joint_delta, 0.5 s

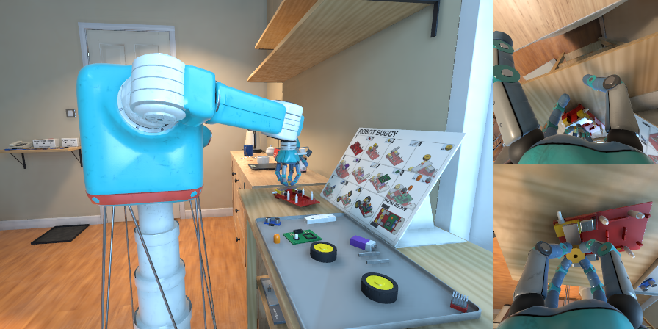R joints 86 -3 -69 49 77 -88 -159, 469 103 875, 0 0 -100, -69 -72 0, 18, tips 0 -16 122, 16 0 122, 0 15 122, -15 0 122. L joints 76 49 -69 77 -93 88 59, 551 258 911, 0 0 -100, 96 28 0, 33, tips 0 23 123, 95 0 109, 0 -23 123, -100 0 105. Torso joints 428. Base. Camera 63 -761 1111, 27 95 -17, 96 -27 -1

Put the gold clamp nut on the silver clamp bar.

R498499499500499502500485t500524484i466500474m500466473r535500472 L500500500500500500500499t500500499i503500497m500500500r500500500 B500500500
